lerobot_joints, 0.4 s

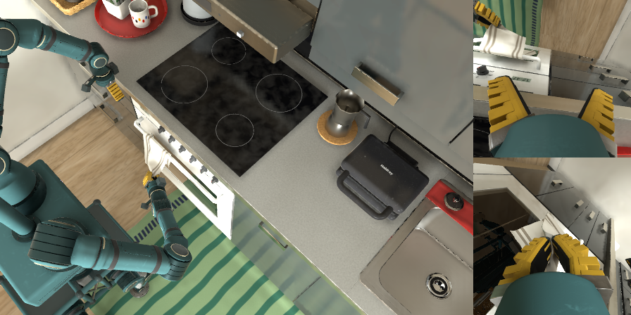R joints 55 106 33 93 62 12 -151, 466 15 598, 38 85 -37, -59 53 61, 1. L joints 3 34 -8 108 -26 37 12, 526 265 908, 0 0 -100, -3 100 0, 87. Torso joints 97. Camera 170 -710 2226, 34 30 -89, 71 -71 3
{"right_j1.pos": 55.2, "right_j2.pos": 105.7, "right_j3.pos": 33.3, "right_j4.pos": 92.8, "right_j5.pos": 62.3, "right_j6.pos": 12.4, "right_j7.pos": -151.5, "right_grip.pos": 1, "left_j1.pos": 3.2, "left_j2.pos": 34.4, "left_j3.pos": -7.9, "left_j4.pos": 107.7, "left_j5.pos": -25.6, "left_j6.pos": 37.5, "left_j7.pos": 12.3, "left_grip.pos": 100, "t1.pos": 97.4}

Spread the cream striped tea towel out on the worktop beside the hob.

{"right_j1.pos": 53.1, "right_j2.pos": 100.4, "right_j3.pos": 33.0, "right_j4.pos": 97.8, "right_j5.pos": 66.5, "right_j6.pos": 12.2, "right_j7.pos": -142.1, "right_grip.pos": 2, "left_j1.pos": 2.3, "left_j2.pos": 31.7, "left_j3.pos": -10.9, "left_j4.pos": 112.8, "left_j5.pos": -19.8, "left_j6.pos": 32.8, "left_j7.pos": 24.6, "left_grip.pos": 57, "t1.pos": 97.5}
